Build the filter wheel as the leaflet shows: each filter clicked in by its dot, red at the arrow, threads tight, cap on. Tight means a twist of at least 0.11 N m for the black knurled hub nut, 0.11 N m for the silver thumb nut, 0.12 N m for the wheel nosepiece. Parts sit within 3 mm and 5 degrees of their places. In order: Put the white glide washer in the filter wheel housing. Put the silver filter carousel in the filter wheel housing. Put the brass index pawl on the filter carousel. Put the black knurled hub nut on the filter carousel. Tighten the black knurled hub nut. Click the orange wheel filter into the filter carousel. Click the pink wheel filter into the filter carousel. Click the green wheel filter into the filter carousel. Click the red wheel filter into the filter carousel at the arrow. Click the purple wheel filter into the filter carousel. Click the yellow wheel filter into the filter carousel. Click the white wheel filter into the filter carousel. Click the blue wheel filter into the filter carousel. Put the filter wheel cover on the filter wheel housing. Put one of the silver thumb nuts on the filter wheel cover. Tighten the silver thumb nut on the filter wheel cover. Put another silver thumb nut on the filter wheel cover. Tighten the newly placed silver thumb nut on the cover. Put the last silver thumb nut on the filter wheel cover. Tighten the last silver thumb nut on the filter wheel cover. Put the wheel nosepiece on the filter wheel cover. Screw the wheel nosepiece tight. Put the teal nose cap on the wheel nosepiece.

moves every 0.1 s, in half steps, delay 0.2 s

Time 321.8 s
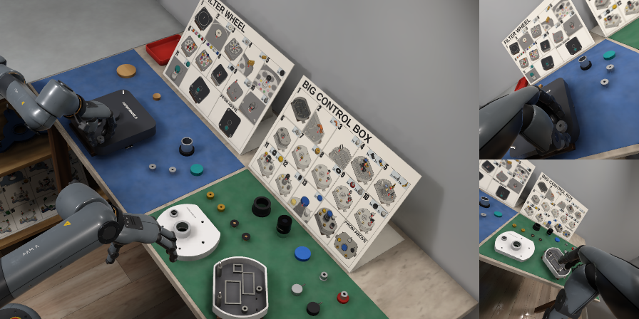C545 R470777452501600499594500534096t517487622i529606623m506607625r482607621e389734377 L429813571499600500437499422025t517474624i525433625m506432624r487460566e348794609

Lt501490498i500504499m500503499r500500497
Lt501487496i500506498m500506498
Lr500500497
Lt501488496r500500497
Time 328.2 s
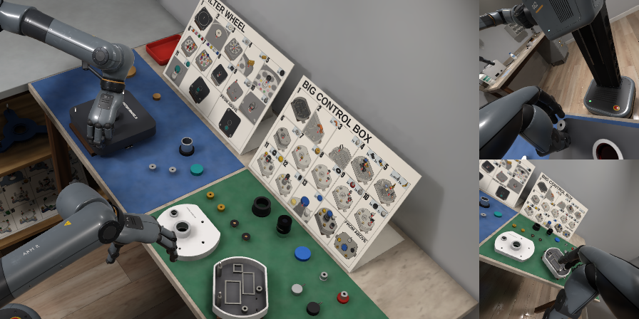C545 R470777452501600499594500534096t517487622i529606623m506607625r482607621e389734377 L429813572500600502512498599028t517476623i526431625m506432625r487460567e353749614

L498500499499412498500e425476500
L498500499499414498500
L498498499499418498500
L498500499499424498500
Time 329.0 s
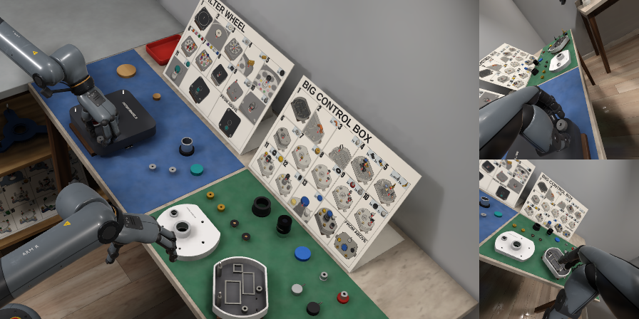C545 R470777452500600499594500534096t517487622i529606623m506607625r482607621e389734377 L428813572498600501410498543028t517476623i526431625m506432625r487460567e327742614

L501500498501478498500
L501502496502488499500e504518505
L499502498500488500500e500540508
L498500501500486500500e496550509
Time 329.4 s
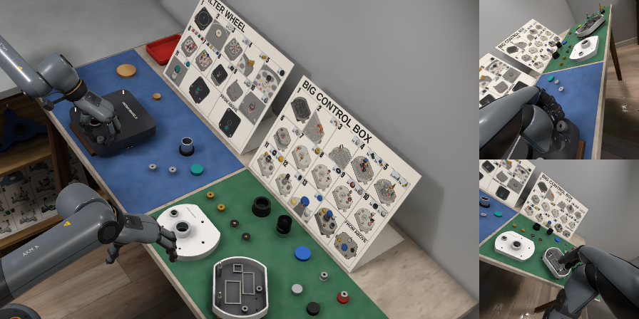C545 R470777452500600499594500534096t517487622i529606623m506607625r482607621e389734377 L429813571499600500401499510028t517476623i526431625m506432625r487460567e326744614

L499500502500486500500e498550507
L501500502500486500500e500548506
L500500500500486500500e502548506
L500500500500486500500e505548503
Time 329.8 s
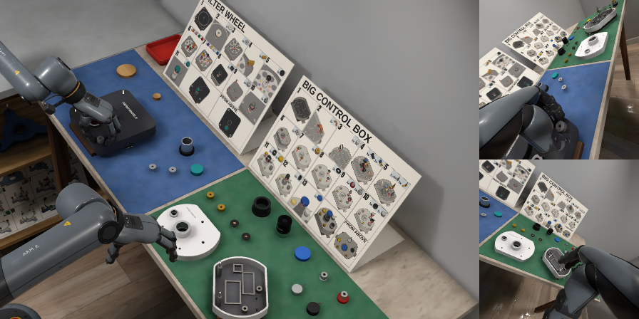C545 R470777452500600499594500534096t517487622i529606623m506607625r482607621e389734377 L428813571499600500400499501028t517476623i526431625m506432625r487460567e326753616

L500500500500486500500e507548502
L500500500500486500500e508548500
L500500500502482499500e512556499
L500500500502460499500e531598491
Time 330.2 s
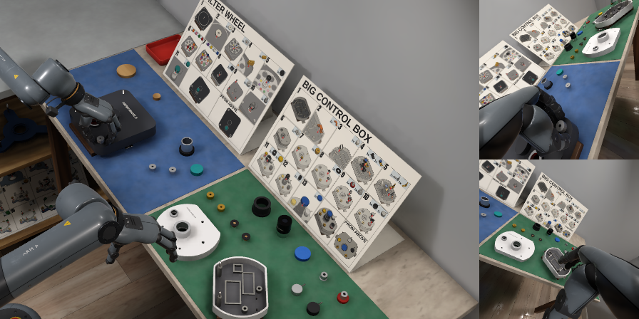C545 R470777452500600499594500534096t517487622i529606623m506607625r482607621e389734377 L428813571499600500401499490028t517476623i526431625m506432625r487460567e327763617

L500500500500438500500e553604483
L500498500500432500500
L501500498502436501500
L501500498502450501500
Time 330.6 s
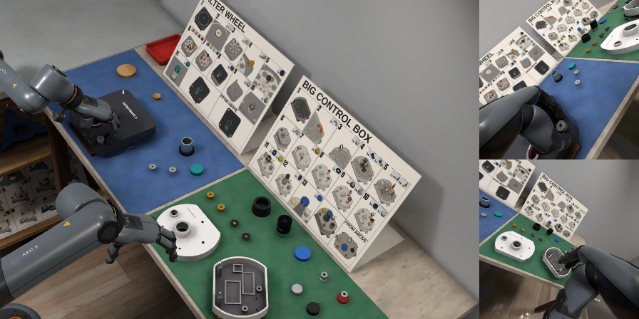C545 R470777452501600499594500534096t517487622i529606623m506607625r482607621e389734377 L428813571499600499408499461028t517476623i526431625m506432625r487460567e332781615

L501498498500466500500
L499498498500482500500
hold
L500500500
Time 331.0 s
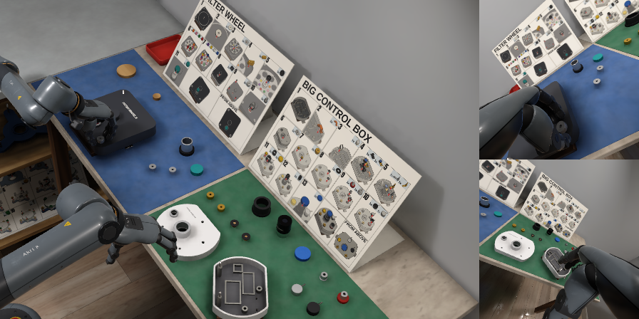C545 R470777451500600499594500534096t517487622i529606623m506607625r482607621e389734377 L429813571500600499429499430028t517476623i526431625m506432625r487460567e344787612

hold
Lt500499500i500503500m500501500
Lt500493500i499507500m500507500
Lt500489500m500508500
Li499507499
